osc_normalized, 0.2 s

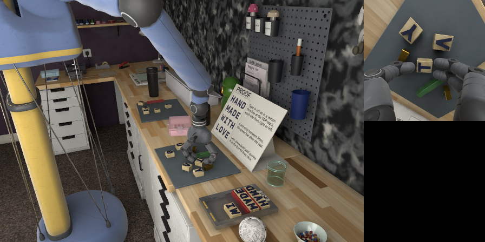R 514 -633 768, 0 0 -100, -54 84 0, 41, tips 0 -33 159, 15 30 161, -15 31 160. Base. Camera -36 -1573 1460, 41 82 -41, 89 -46 -4

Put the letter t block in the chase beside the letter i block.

[-0.001, 0.002, -0.003, 0.000, 0.000, 0.000, 0.46, 0.000, 0.000, 0.000, 0.000, 0.000, 0.000, 0.000, 0.000, 0.000, 0.000, 0.000, 0.000]
